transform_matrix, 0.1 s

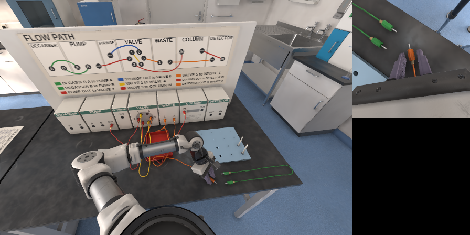R 501 -205 15, -35 -36 -86, -72 70 0, 26. Base. Head -8 44. Camera 251 -11 665, 71 -10 -69, -14 -99 0
matrix: -0.603 -0.717 -0.351 0.501 -0.620 0.697 -0.359 -0.205 0.502 0.001 -0.865 0.015; gripper: 0.026
base: 0.000 0.000 0.000
head: -0.138 0.767

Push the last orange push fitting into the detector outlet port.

matrix: -0.603 -0.717 -0.350 0.502 -0.620 0.697 -0.359 -0.205 0.502 0.000 -0.865 0.016; gripper: 0.002
